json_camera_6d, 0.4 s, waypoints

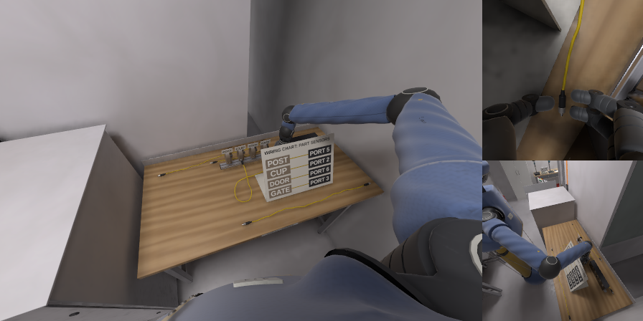R 248 16 1102, 2 66 75, -63 -58 53, 24, tips 0 -24 159, 15 22 160, -15 23 160. Base. Head -15 48. Camera 847, 0 -66 -75
{"arm": {"position": [0.248, 0.016, 1.102], "rotation": [-0.780, 0.477, -0.405, -0.626, -0.577, 0.525], "gripper": 0.024, "thumb": [0.000, -0.024, 0.159], "index": [0.015, 0.022, 0.160], "middle": [-0.015, 0.023, 0.160]}, "base": [0.000, 0.000, 0.000], "head": [-0.262, 0.839]}

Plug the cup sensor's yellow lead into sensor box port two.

{"arm": {"position": [0.248, 0.023, 1.108], "rotation": [-0.780, 0.477, -0.405, -0.626, -0.578, 0.524], "gripper": 0.024, "thumb": [0.000, -0.025, 0.159], "index": [0.015, 0.022, 0.160], "middle": [-0.015, 0.023, 0.160]}, "base": [0.000, 0.000, 0.000], "head": [-0.261, 0.839]}
